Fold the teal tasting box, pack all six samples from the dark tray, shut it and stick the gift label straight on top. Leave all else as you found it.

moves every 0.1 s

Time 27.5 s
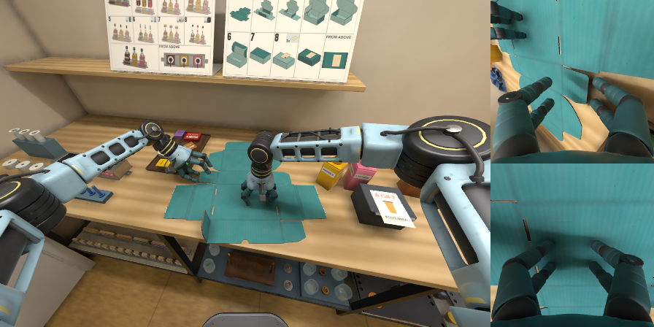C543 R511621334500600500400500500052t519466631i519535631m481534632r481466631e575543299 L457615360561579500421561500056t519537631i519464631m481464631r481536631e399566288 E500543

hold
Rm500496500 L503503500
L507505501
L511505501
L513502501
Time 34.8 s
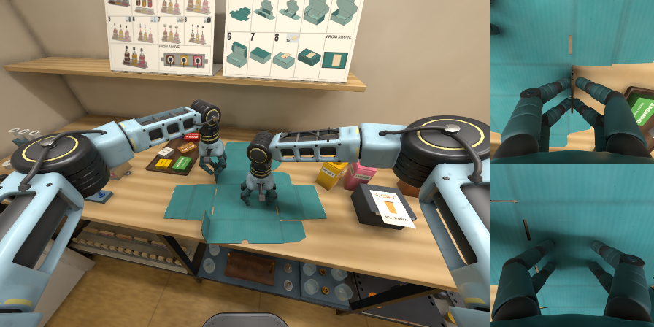C543 R511621334500600500400500500052t519466631i519534631m481534631r481465631e574543299 L471610360500600500400500500013t519518631i519489630m481494631r481506630e423550300 E500543

Lt500529501i500482504
Rt500503500 Lt500523497i500485501
Lt500513498i500486500
Lt500504499i500487499
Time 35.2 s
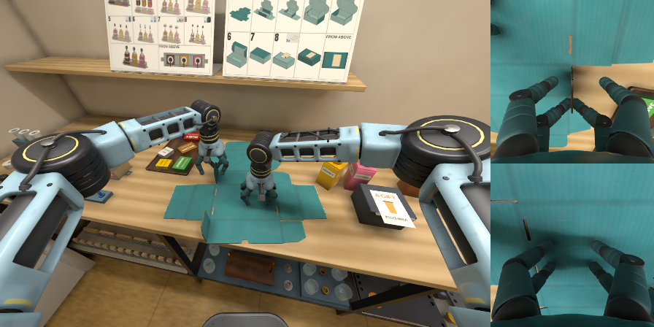C543 R511621334500600500400500500052t519466631i519534631m481534631r481465631e574543299 L471610360500600500400500500061t519548631i519470633m481494631r481506630e423550300 E500543

Rm500499501
hold
Rr500502500
hold
hold
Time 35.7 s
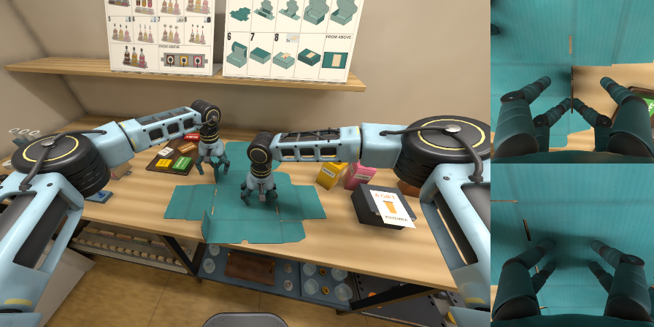C543 R511621334500600500400500500052t519466631i519535631m481535631r481466631e575543299 L471610360500600500400500500070t519548632i519462633m481494631r481506630e423550300 E500543

L501495495
Ri500499501 L501491488
L501488479499501500500
L501488472
